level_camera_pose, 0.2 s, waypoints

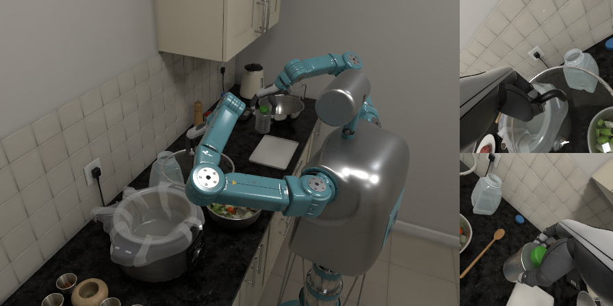R 156 687 1344, 0 100 0, -91 0 42, 59, tips 16 9 125, 22 82 125, 4 84 125. L -84 694 1040, 0 100 0, 100 0 -9, 0, tips 14 -41 123, 21 -49 125, 3 -47 123. Base. Camera 1947, 2 55 84, 100 -3 0
R539672586500600500409500542059t500500500i500500500m500500500 L479673510500600500600500491000t500500500i500500500m500500500 B500500500

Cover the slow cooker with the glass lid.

R539671586500600500410500543043t503542489i498473495m500486497 Lt509466481i498527484m501505497 B492555520
